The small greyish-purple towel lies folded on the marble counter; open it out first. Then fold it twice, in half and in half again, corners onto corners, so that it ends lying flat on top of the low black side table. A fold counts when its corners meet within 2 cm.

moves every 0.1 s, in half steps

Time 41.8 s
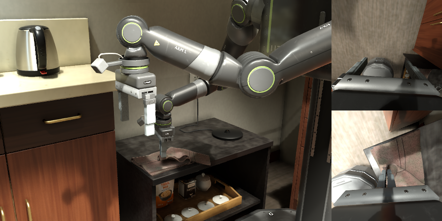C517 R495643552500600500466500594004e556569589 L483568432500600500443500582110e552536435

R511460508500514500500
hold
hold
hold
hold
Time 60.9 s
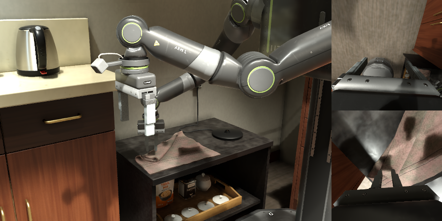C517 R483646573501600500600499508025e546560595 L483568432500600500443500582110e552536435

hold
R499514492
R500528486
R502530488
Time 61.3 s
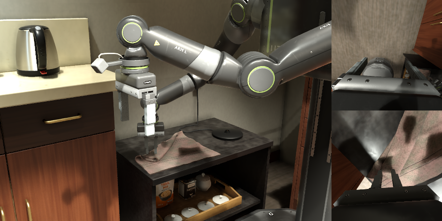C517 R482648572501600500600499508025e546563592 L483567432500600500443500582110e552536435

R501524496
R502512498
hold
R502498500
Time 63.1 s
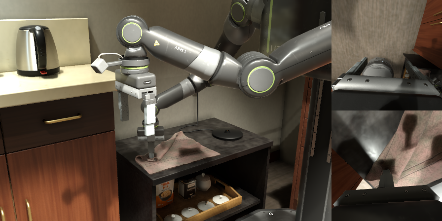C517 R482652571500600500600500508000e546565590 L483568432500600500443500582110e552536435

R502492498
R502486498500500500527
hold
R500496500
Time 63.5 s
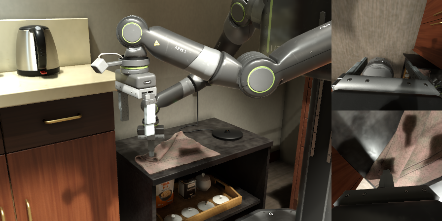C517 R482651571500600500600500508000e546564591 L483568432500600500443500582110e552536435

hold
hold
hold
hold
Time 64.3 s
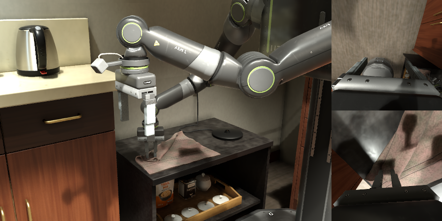C517 R482653571501600500600499508021e545565589 L483568432500600500443500582110e552536435

R500498500500500502494
hold
R502498500500500500494
hold
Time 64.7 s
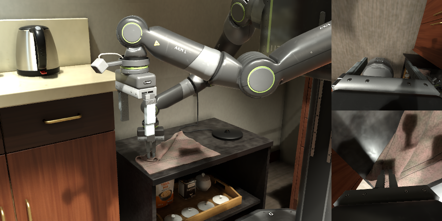C517 R482653571500600500600500508010e545565590 L483568432500600500443500582110e552536435

R502500500502500500497
hold
R502498498500500500497
hold
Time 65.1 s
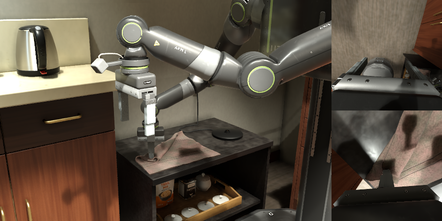C517 R482653571501600500600499508000e545565589 L483568432500600500443500582110e552536435

hold
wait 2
R500490500
R500482500500502502530
R498480500499512504500
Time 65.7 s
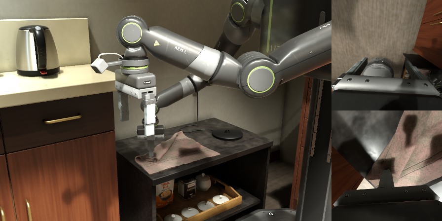C517 R482651571500600500600500506000e546564591 L483568432500600500443500582110e552536435

R496484501499520504500
R496490499500514502500
hold
hold
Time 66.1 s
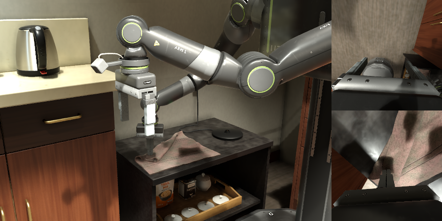C517 R481649571498600500600502498008e546563592 L483568432500600500443500582110e552536435

hold
hold
hold
R506506501
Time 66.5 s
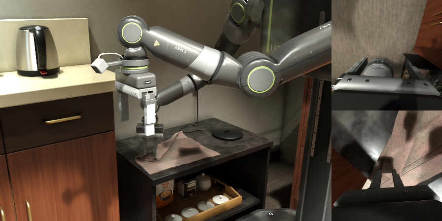C517 R481649571498600500600502498030e546563592 L483568432500600500443500582110e552536435

R510516501
R508518499
R502514498
hold
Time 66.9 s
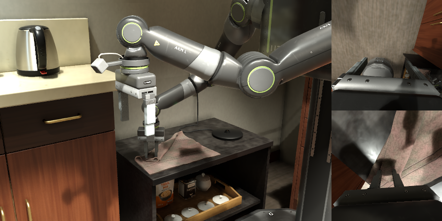C517 R482653571499600500600501498030e546565590 L483568432500600500443500582110e552536435

R502500500
R502500500500500502494
hold
hold
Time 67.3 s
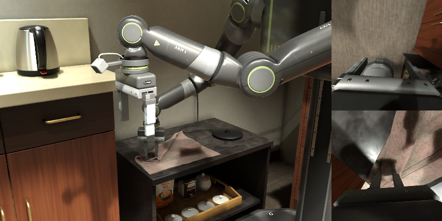C517 R482653571498600500600502498028e547565590 L483568432500600500443500582110e552536435

hold
R502498500500500500494
hold
R502500500500500500494
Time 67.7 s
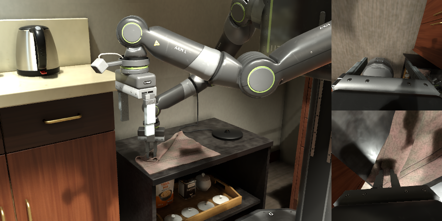C517 R482653571498600500600502498013e547565590 L483568432500600500443500582110e552536435

hold
R500498498500500500496
hold
R500500500502500500497
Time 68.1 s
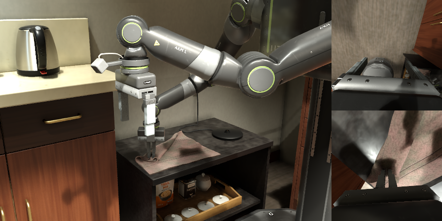C517 R482653571498600500600502498004e546565590 L483568432500600500443500582110e552536435

hold
hold
hold
R499480510498500500497
R495462520
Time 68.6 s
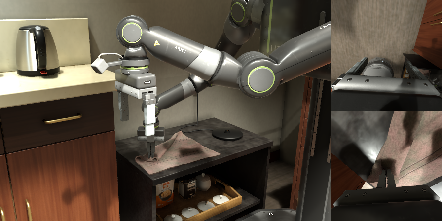C517 R482651572499600500600501498004e546564591 L483568432500600500443500582110e552536435

R493454525500500498500
R493456521501500496504
R496474514
R501490504
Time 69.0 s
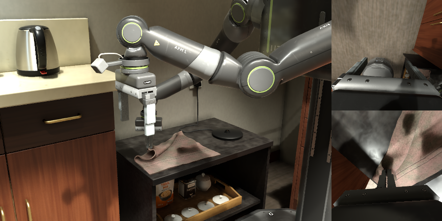C517 R480644577500600500600500498004e544558596 L483568432500600500443500582110e552536435

hold
R502498498
hold
hold
R477498523500514502500
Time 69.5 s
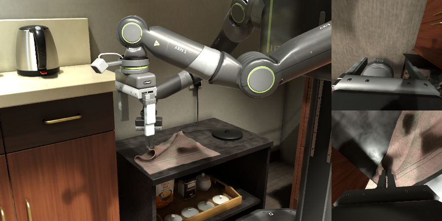C517 R480644577501600500600499498004e544558597 L483568432500600500443500582110e552536435

R453496546500528502500
R444496553497532504500
R445500551497530506500
R451504546495528507500
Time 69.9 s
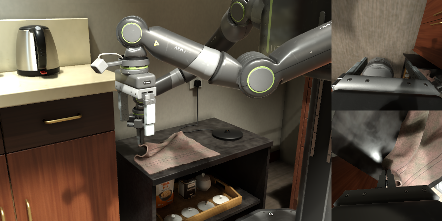C517 R469644587498600498597501476004e535556594 L483568432500600500443500582110e552536435

R456506543494528511500
R460512539496524514500
R465516534500522516500
R467518532502522518500
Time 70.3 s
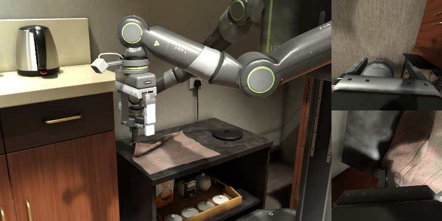C517 R459647596489599496590509458004e529556590 L483568432500600500443500582110e552537435

R465520532505522521500
R464522531509522521500
R468520528510522519500
R484510516506514513500
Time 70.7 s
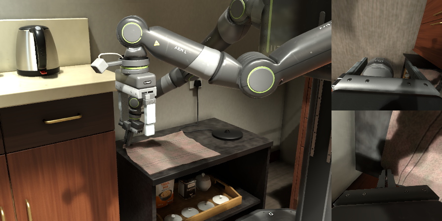C517 R452652602475597502581522446004e524558584 L483568432500600500443500582110e552537435

R497500506
R502496500502500502500
R502496498
R502498498500500500522
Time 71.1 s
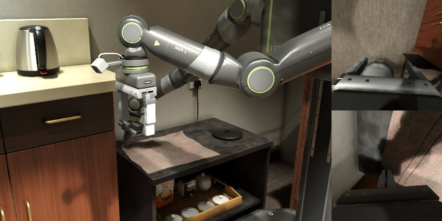C517 R450653604472596505578526443004e525559583 L483567432500600500443500582110e552537435

hold
hold
hold
hold
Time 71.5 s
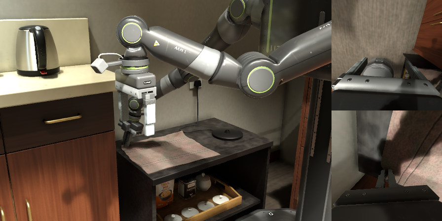C517 R450653604472596505578526443015e524559583 L483568432500600500443500582110e552537435

hold
R504490499
R508466499
R514440502
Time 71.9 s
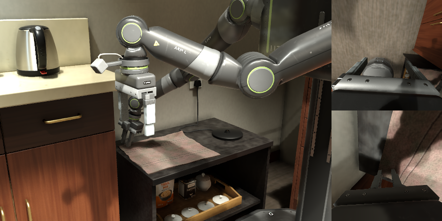C517 R450650604472596505578526443026e527558587 L483568432500600500443500582110e552537435

R523436507500502498500
R535446511499504496500
R553464523495510489500
R572478536494514483500
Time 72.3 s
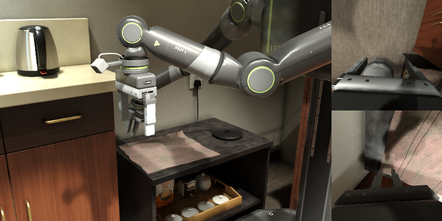C517 R458639607476597505577522440026e536550600 L483568432500600500443500582110e552536435

R581486541492516481500
R585488542492518481500
R585490544493518479500
R585492544492516481504
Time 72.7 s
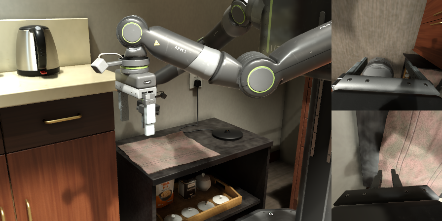C517 R476637617492600502570507429026e542542608 L483567432500600500443500582110e552536435

R583498545494516485500
R583502545497514490500
R583506545499514496500
R583510545500514498500
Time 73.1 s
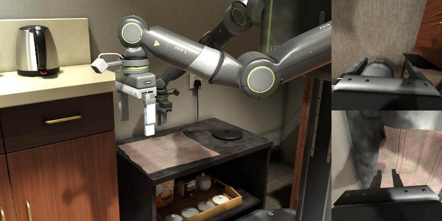C517 R494638627500600500562500421030e550536613 L483568432500600500443500582110e552536435

R583514545500512500500
R580516547500512500500
R580516547500512500500
R575512544500512500500
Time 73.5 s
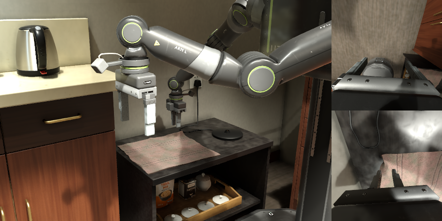C517 R512641638500600500554500416030e559535615 L483568432500600500443500582110e552536435

R547506526
hold
R502498500
hold
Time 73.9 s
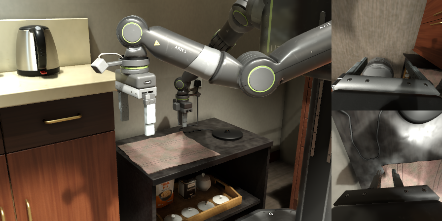C517 R517642641500600500551500414030e562535616 L483568432500600500443500582110e552536435

R500502500500500500505
R496520503
R491538507
R496540503
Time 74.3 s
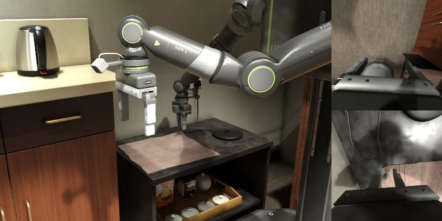C517 R516647642500600499551499414035e559541612 L483568432500600500443500582110e552536435

R500530500
R502526500
R502524498
R500514498
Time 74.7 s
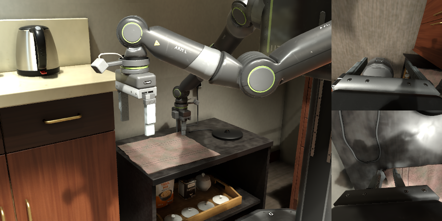C517 R516654643500600499551499414035e556548607 L483568432500600500443500582110e552536435

hold
hold
R502496498500500500494
hold
hold
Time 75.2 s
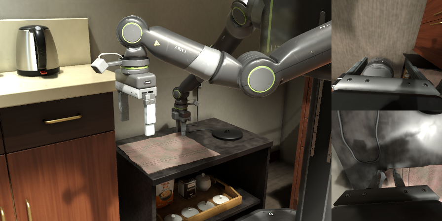C517 R516655643501600499551499414035e555549607 L483568432500600500443500582110e552536435

hold
hold
R502498500502500500494
hold
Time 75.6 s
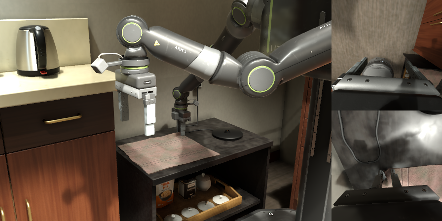C517 R516655643501600500551500414023e555549607 L483568432500600500443500582110e552536435

R502498498500500502494
hold
R502496498500500500494
hold
